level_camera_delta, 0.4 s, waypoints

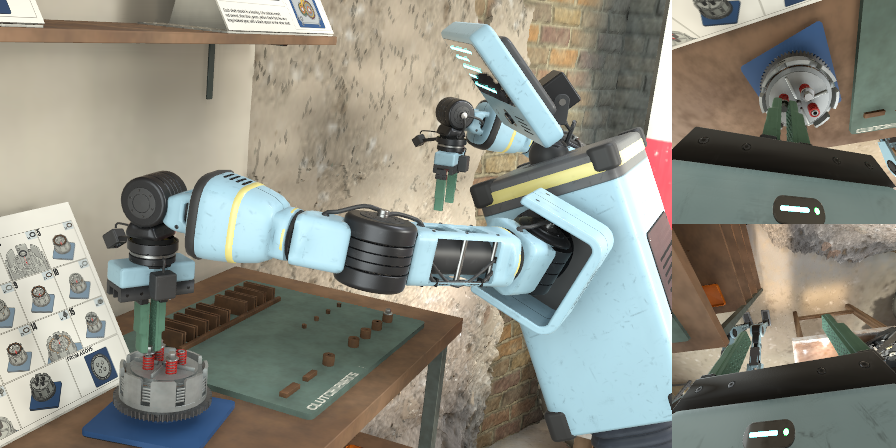R 292 411 2008, 0 100 0, 35 0 94, 100. L -224 476 1160, -1 100 0, 79 0 61, 9. Base. Camera 602, 2 24 97, 100 -9 0

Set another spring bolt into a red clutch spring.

R500500500 L501502498500592500491 B500500500
